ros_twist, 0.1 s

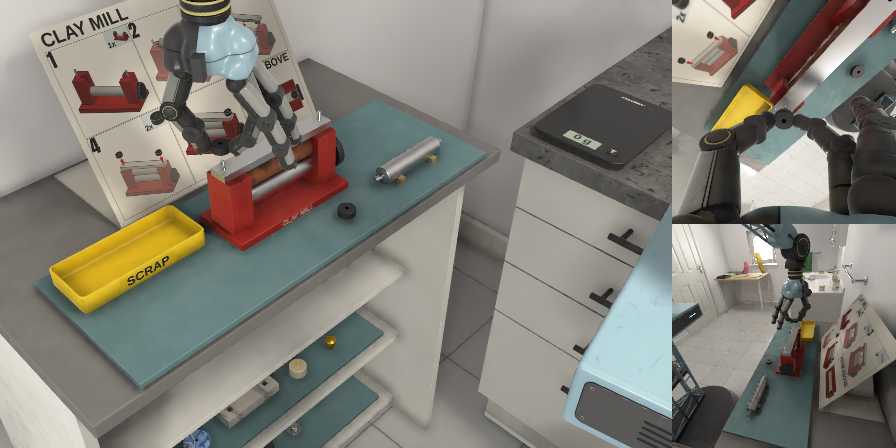R 716 98 173, 0 0 -100, -88 -48 0, 21, tips 0 -23 176, 30 95 176, 0 21 177, -30 97 176. Camera 101 723 736, 44 -64 -63, -82 -57 1

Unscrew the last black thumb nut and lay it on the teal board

twist: {linear: {x: -0.031, y: -0.009, z: 0.001}, angular: {x: 0.00, y: 0.00, z: -0.39}}
gripper: {position: 0.006}
thumb: {thumb_x: 0.000, thumb_y: 0.000, thumb_z: 0.000}
index: {index_x: 0.000, index_y: 0.000, index_z: 0.000}
middle: {middle_x: 0.000, middle_y: 0.000, middle_z: 0.000}
ring: {ring_x: 0.000, ring_y: 0.000, ring_z: 0.000}
